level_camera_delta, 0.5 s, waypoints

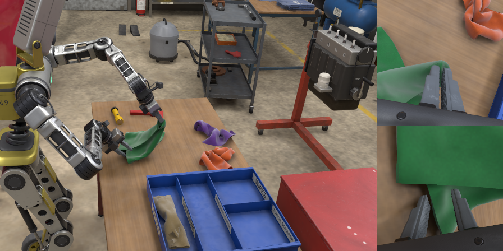R -202 1099 1685, 65 70 30, 69 -71 16, 32. L -56 922 1687, 47 85 24, 46 0 -89, 5. Base. Camera 1130, 4 49 87, 100 -7 0

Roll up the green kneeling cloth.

R506500502 L500500500500500500502 B501500500
